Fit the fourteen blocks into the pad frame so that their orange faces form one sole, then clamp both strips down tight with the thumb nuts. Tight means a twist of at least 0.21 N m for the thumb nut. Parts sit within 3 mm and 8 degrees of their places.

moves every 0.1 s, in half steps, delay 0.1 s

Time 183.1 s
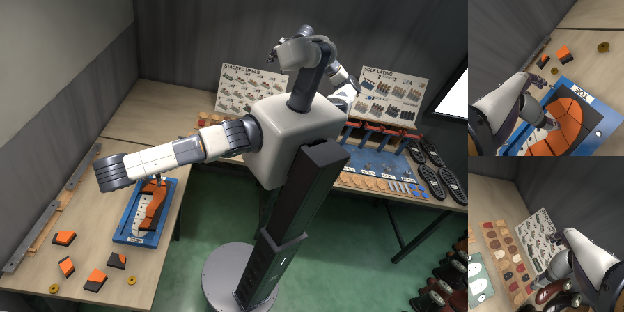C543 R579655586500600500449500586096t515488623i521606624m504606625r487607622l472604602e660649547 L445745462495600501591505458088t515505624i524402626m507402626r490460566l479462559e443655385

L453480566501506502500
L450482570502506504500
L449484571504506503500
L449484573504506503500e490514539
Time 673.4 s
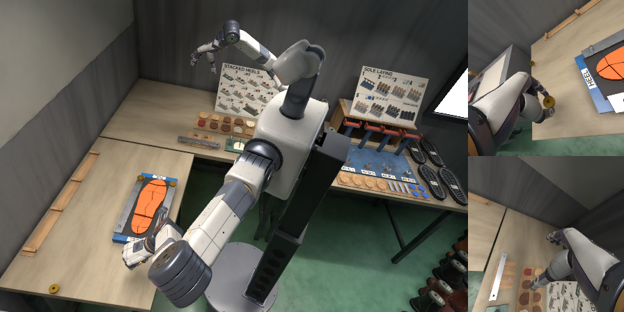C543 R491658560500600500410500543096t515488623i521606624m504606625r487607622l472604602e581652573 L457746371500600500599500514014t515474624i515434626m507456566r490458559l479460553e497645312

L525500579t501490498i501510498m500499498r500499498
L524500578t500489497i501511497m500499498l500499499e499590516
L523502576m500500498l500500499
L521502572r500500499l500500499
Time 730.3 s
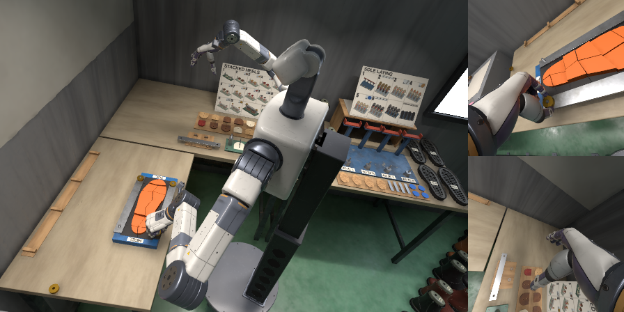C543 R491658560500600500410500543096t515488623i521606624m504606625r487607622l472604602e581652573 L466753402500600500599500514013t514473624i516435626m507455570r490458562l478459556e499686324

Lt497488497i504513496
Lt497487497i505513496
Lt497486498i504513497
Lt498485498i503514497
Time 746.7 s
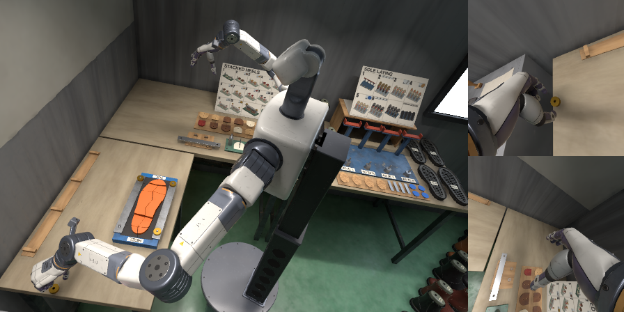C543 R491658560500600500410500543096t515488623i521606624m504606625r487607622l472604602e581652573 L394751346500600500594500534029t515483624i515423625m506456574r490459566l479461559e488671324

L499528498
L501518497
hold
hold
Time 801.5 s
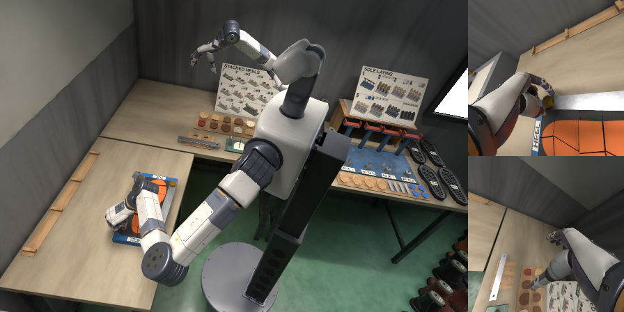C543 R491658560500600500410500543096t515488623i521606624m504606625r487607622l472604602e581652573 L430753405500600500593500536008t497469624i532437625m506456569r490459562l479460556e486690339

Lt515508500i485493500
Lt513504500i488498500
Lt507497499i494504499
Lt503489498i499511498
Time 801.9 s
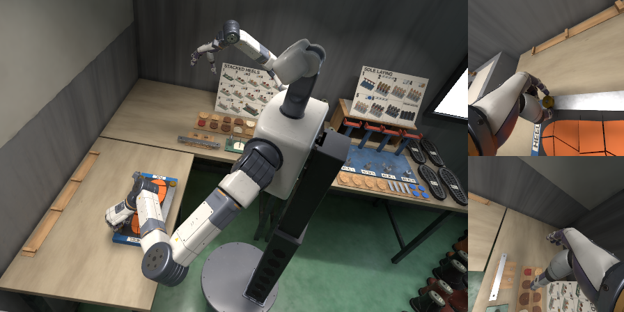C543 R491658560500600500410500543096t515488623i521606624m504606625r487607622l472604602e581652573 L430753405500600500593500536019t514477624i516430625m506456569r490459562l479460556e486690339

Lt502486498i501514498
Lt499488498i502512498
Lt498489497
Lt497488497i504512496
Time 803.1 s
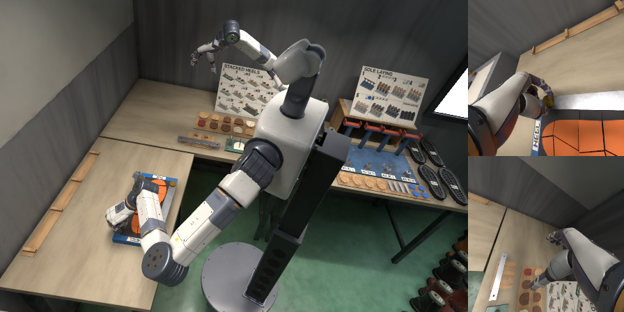C543 R491658560500600500410500543096t515488623i521606624m504606625r487607622l472604602e581652573 L430753405500600500593500536003t500467624i529441625m506456569r490459562l479460556e486690339

Lt496503500
Lt501505500i499494500
Lt509508500i492492500
Lt515508500i487492501
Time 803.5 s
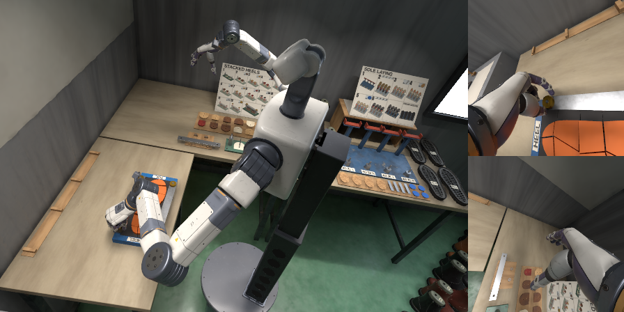C543 R491658560500600500410500543096t515488623i521606624m504606625r487607622l472604602e581652573 L430754405500600500593500536010t498471624i530436625m506456569r490459562l479460556e486690339

Lt515506499i487495500
Lt509500499i491502499
Lt504492499i497509499
Lt502487498i501513498
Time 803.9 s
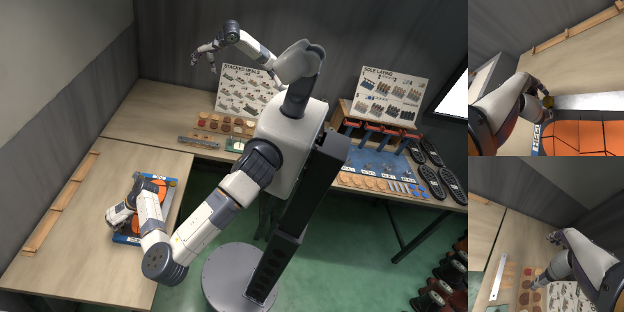C543 R491658560500600500410500543096t515488623i521606624m504606625r487607622l472604602e581652573 L430753405500600500593500536019t514477624i516430625m506456569r490459562l479460556e486690339

Lt499487498i502513498
Lt498488497
Lt497488498i502512497
L500502500t497488497i504512496
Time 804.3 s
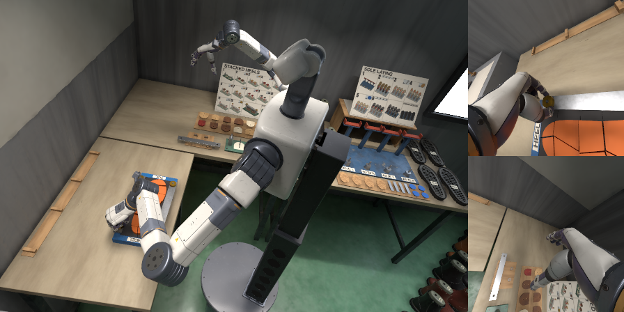C543 R491658560500600500410500543096t515488623i521606624m504606625r487607622l472604602e581652573 L430753405500600500593500536012t513472624i516435625m506456569r490459562l479460556e486690339

Lt496487497i505513496
Lt497485497i505513496
Lt497484498i503513497
Lt499484498i502514497
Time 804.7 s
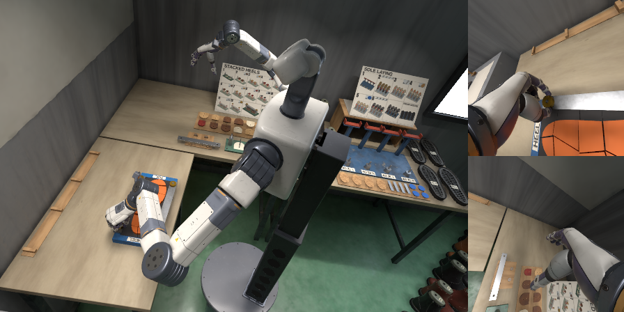C543 R491658560500600500410500543096t515488623i521606624m504606625r487607622l472604602e581652573 L430753405500600500593500536009t505470624i525437625m506456569r490459562l479460556e486690339

Lt501484498
Lt497497500i503502500
Lt497500500i504499500
Lt496501500i505497500
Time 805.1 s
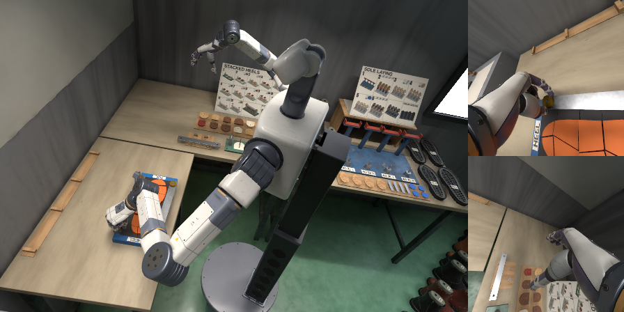C543 R491658560500600500410500543096t515488623i521606624m504606625r487607622l472604602e581652573 L430753405500600500593500536005t499468624i530440625m506456569r490459562l479460556e486690339

Lt499503500i502496500
Lt505506500i495493500
Lt513508500i488492500
Lt516507500i485494500
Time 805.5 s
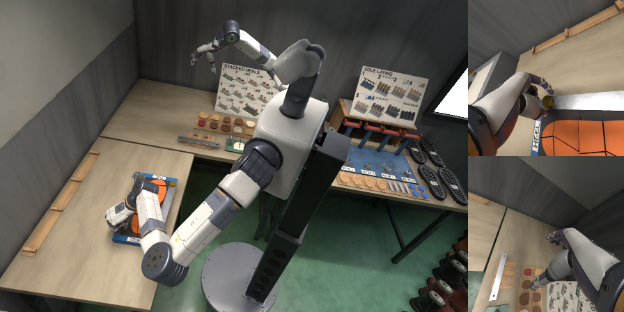C543 R491658560500600500410500543096t515488623i521606624m504606625r487607622l472604602e581652573 L430754405500600500593500536014t503473625i526432626m506456569r490459562l479460556e486690339

Lt512503499i489499499
Lt506495499i495506499
Lt502488498i499512498
Lt501486498i501513498
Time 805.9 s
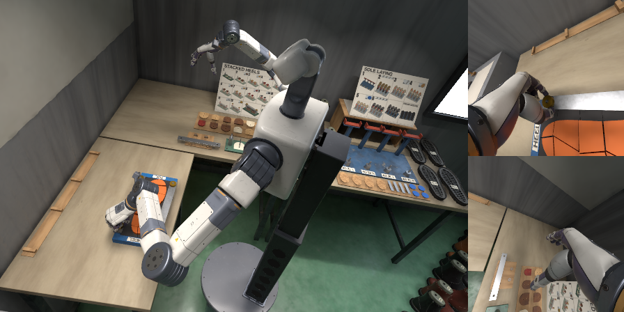C543 R491658560500600500410500543096t515488623i521606624m504606625r487607622l472604602e581652573 L430754405500600500593500536014t515474624i515434625m506456569r490459562l479460556e486690339

Lt498488497i502512497
Lt498488497i503512497
Lt497488497i504512496
Lt496487497i504513496
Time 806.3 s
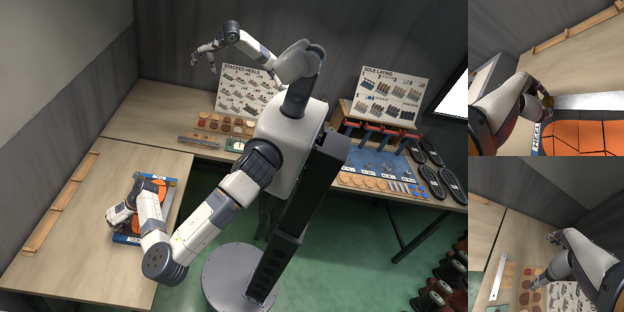C543 R491658560500600500410500543096t515488623i521606624m504606625r487607622l472604602e581652573 L430754405500600500593500536012t513473624i518435625m506456569r490459562l479460556e486690339

Lt496486498i504513497
Lt497484498i504513497
Lt498484498i503514497
Lt500483498i501514497
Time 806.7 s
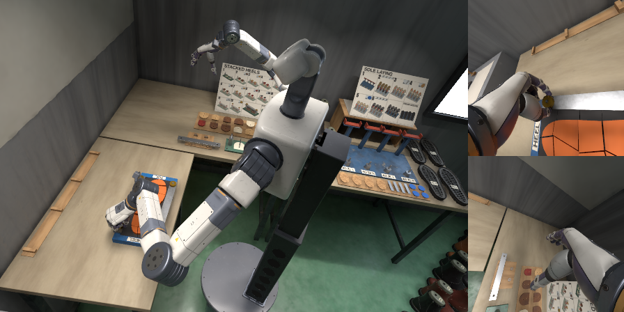C543 R491658560500600500410500543096t515488623i521606624m504606625r487607622l472604602e581652573 L430753405500600500593500536008t504470625i526438625m506456569r490459562l479460556e486690339

hold
Lt496498500i503500500
Lt495501500i504497500
Lt496502500i503496500
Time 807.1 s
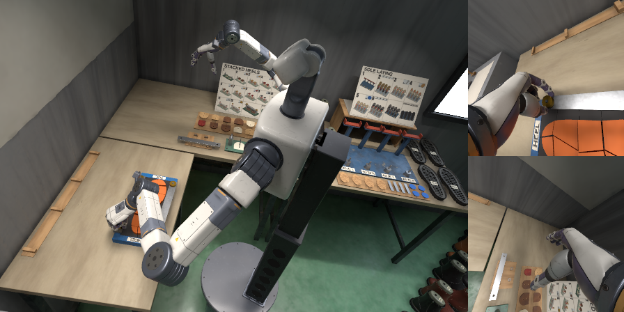C543 R491658560500600500410500543096t515488623i521606624m504606625r487607622l472604602e581652573 L430753405500600500593500536005t498468625i531440625m506456569r490459562l479460556e486690339

Lt502505500i498494500
Lt510508500i491492500
Lt516508500i486492500
Lt514504499i487496500
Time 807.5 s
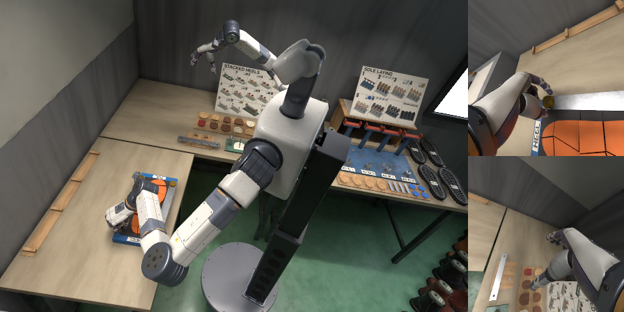C543 R491658560500600500410500543096t515488623i521606624m504606625r487607622l472604602e581652573 L430754405500600500593500536017t507475625i523431626m506456569r490459562l479460556e486690339

Lt508498499i492503499
Lt504491498i498510498
Lt502487497i501514497
Lt499487497i502513497
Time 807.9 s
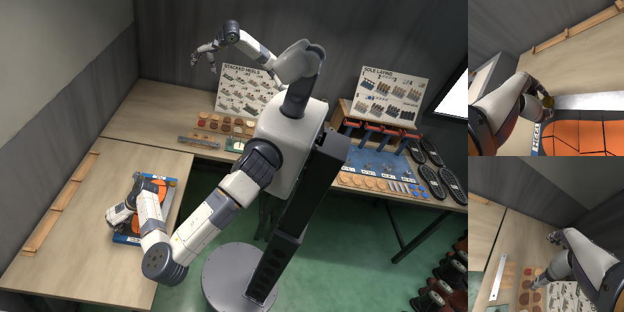C543 R491658560500600500410500543096t515488623i521606624m504606625r487607622l472604602e581652573 L430754405500600500593500536014t515474624i515433625m506456569r490459562l479460556e486690339

Lt498488497
Lt497487497i504513497
Lt496487497i504513497
Lt496486498i505514497
Lt497485498i504514497
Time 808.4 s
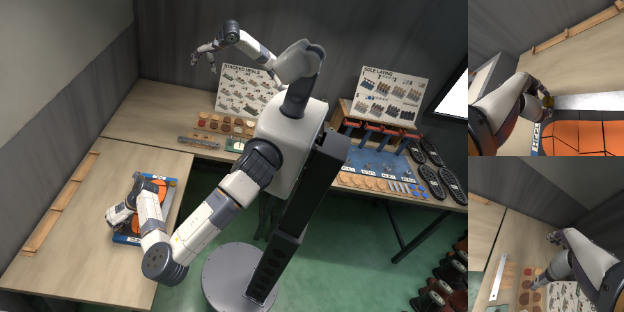C543 R491658560500600500410500543096t515488623i521606624m504606625r487607622l472604602e581652573 L430754405500600500593500536012t510473624i519434625m506456569r490459562l479460556e486690339

Lt498484498i503514497
Lt500484498i501514496
Lt502485498i500514496
Lt497497500i503502500
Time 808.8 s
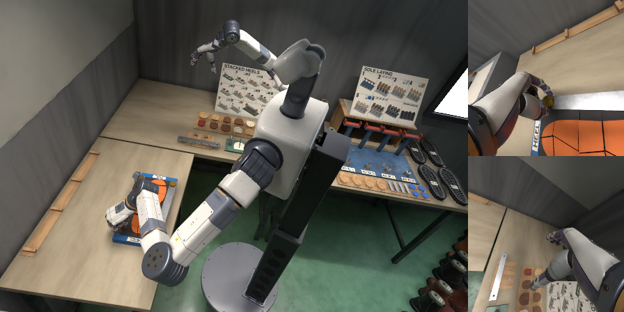C543 R491658560500600500410500543096t515488623i521606624m504606625r487607622l472604602e581652573 L430754405500600500593500536005t502468624i528439625m506456569r490459562l479460556e486690339

Lt496501500i504498500
Lt496502500i504497500
Lt499504500i500495500
Lt507507500i494493500
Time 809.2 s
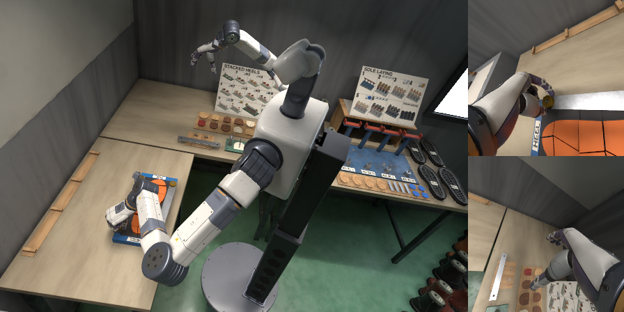C543 R491658560500600500410500543096t515488623i521606624m504606625r487607622l472604602e581652573 L430754405500600500593500536006t497469624i533438625m506456569r490459562l479460556e486690339

Lt514508500i487492500
Lt515507500i485494500
Lt510501499i490500499
Lt505494499i496507499
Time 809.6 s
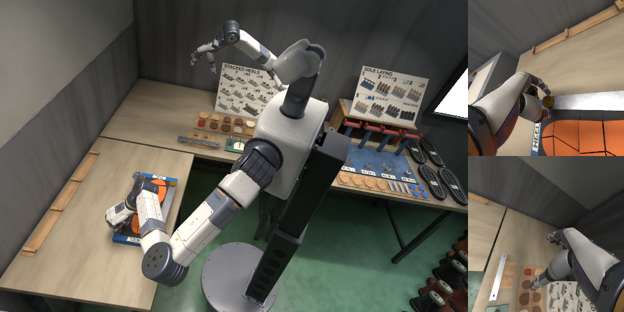C543 R491658560500600500410500543096t515488623i521606624m504606625r487607622l472604602e581652573 L430754405500600500593500536019t512477625i517429625m506456569r490459562l479460556e486690339

Lt502487498i500513498
Lt501487498i501513498
Lt498489497i502512497
Lt497489497i503512497
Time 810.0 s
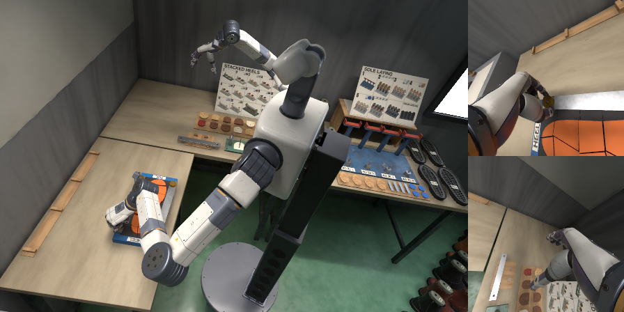C543 R491658560500600500410500543096t515488623i521606624m504606625r487607622l472604602e581652573 L430754405500600500593500536012t514472624i515434625m506456569r490459562l479460556e486690339

Lt496488497i504512496
Lt497487498i505513497
Lt497486498i505513497
Lt498485498i504513497
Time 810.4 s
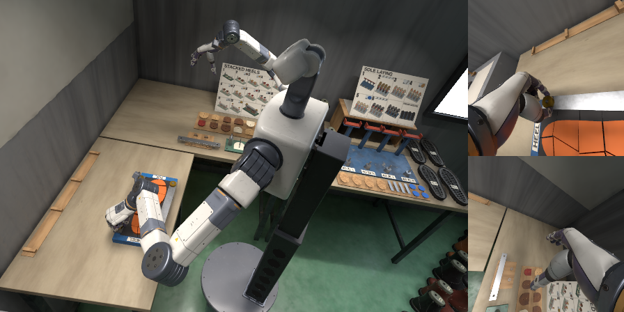C543 R491658560500600500410500543096t515488623i521606624m504606625r487607622l472604602e581652573 L430754405500600500593500536011t508472624i521436625m506456569r490459562l479460556e486690339

Lt499485498i502514497
Lt501485498
Li498512496
Lt496499500i503499500
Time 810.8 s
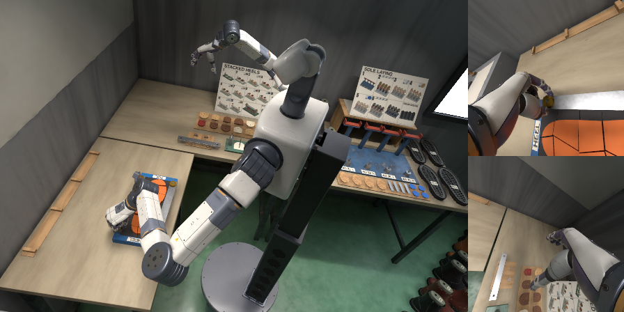C543 R491658560500600500410500543096t515488623i521606624m504606625r487607622l472604602e581652573 L430753405500600500593500536005t502468624i528440626m506456569r490459562l479460556e486690339

Lt495502500i505497500
Lt497503500i503496500
Lt503506500i497493500
Lt511508500i489492500
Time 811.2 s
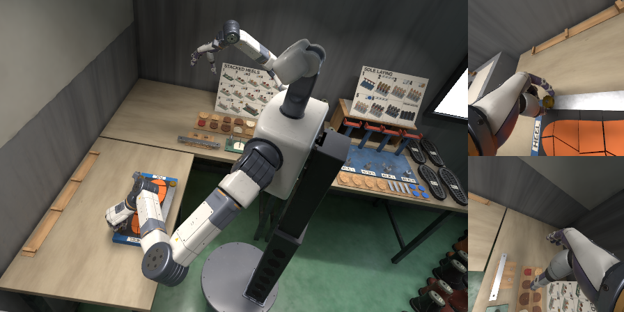C543 R491658560500600500410500543096t515488623i521606624m504606625r487607622l472604602e581652573 L430754405500600500593500536008t497469624i532437625m506456569r490459562l479460556e486690339

Lt516508500i486493500
Lt513504500i488498500
Lt507497499i494504499
Lt503489498i499511498
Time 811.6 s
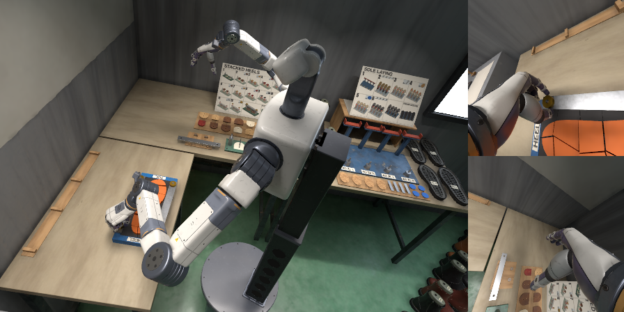C543 R491658560500600500410500543096t515488623i521606624m504606625r487607622l472604602e581652573 L430754405500600500593500536019t513477625i517430625m506456569r490459562l479460556e486690339

Lt501486497i501514497
Lt498488498
Li503512497
Lt497488497i504512497
